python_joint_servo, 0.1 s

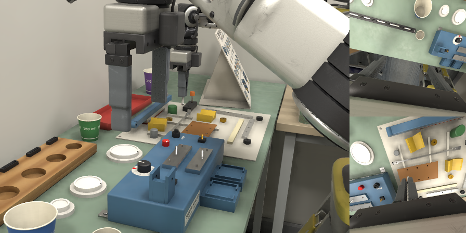R joints 86 52 -83 106 -91 94 54, 432 -223 962, 0 0 -100, 0 -100 0, 5. L joints 158 85 -127 116 -71 115 -147, 302 393 1113, 0 0 -100, 0 -100 0, 110. Torso joints 406. Base. Camera 122 837 1261, 28 -90 -32, -95 -31 4
right.servo_j([1.502, 0.905, -1.450, 1.857, -1.591, 1.649, 0.945])
right.gripper.move(0.005)
left.servo_j([2.750, 1.492, -2.210, 2.022, -1.246, 2.013, -2.565])
left.gripper.move(0.110)
torso.move(0.406)
base.move(0.000, 0.000, 0.000)

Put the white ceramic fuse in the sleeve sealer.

right.servo_j([1.513, 0.800, -1.456, 1.886, -1.582, 1.652, 1.079])
right.gripper.move(0.006)
left.servo_j([2.753, 1.489, -2.207, 2.018, -1.241, 2.017, -2.565])
torso.move(0.404)
